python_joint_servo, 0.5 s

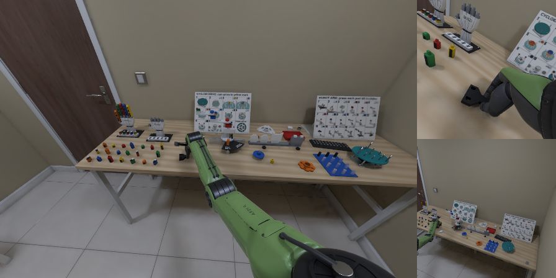R joints 52 4 51 -65 20, 754 -190 14, 6 16 -98, 95 -32 0, 4, tips 15 33 124, 16 60 125, 6 44 69, -10 41 61. Torso joints 605. Base. Head -25 35. Camera 130 -37 578, 74 -35 -57, -42 -91 0
arm.servo_j([0.915, 0.062, 0.894, -1.141, 0.343])
arm.gripper.move(0.004)
arm.move_thumb(0.015, 0.033, 0.124)
arm.move_index(0.016, 0.060, 0.125)
arm.move_middle(0.006, 0.044, 0.069)
arm.move_ring(-0.010, 0.041, 0.061)
torso.move(0.605)
base.move(0.000, 0.000, 0.000)
head.move(-0.437, 0.612)

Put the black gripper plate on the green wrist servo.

arm.servo_j([0.912, 0.061, 0.893, -1.137, 0.343])
arm.gripper.move(0.000)
arm.move_thumb(0.019, 0.060, 0.111)
arm.move_index(0.021, 0.032, 0.112)
arm.move_middle(0.006, 0.044, 0.065)
arm.move_ring(-0.010, 0.042, 0.057)
torso.move(0.617)
